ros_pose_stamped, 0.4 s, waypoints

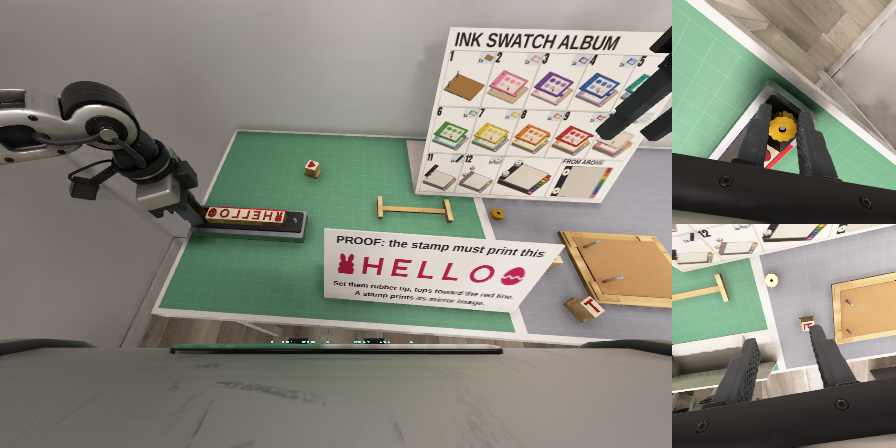R 355 -372 241, 0 0 -100, -3 -100 0, 47. L 358 284 44, 0 0 -100, 93 37 0, 24. Base. Head 0 59. Camera 108 0 418, 52 0 -86, 0 -100 0
right_pose: {position: {x: 0.3546, y: -0.3720, z: 0.2410}, orientation: {x: -1.000, y: 0.013, z: 0.001, w: 0.002}}
right_gripper: {position: 0.0473}
left_pose: {position: {x: 0.3577, y: 0.2835, z: 0.0440}, orientation: {x: -0.561, y: -0.828, z: 0.000, w: 0.002}}
left_gripper: {position: 0.0242}
base: {forward: 0.0000, left: 0.0000, turn_left: 0.000}
head: {pan: 0.001, tilt: 1.029}

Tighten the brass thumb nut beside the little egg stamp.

right_pose: {position: {x: 0.3546, y: -0.3721, z: 0.2409}, orientation: {x: -1.000, y: 0.013, z: 0.001, w: 0.002}}
left_pose: {position: {x: 0.3597, y: 0.2828, z: 0.0439}, orientation: {x: -0.716, y: -0.699, z: 0.000, w: 0.002}}
left_gripper: {position: 0.0201}
base: {forward: -0.0002, left: 0.0000, turn_left: 0.000}
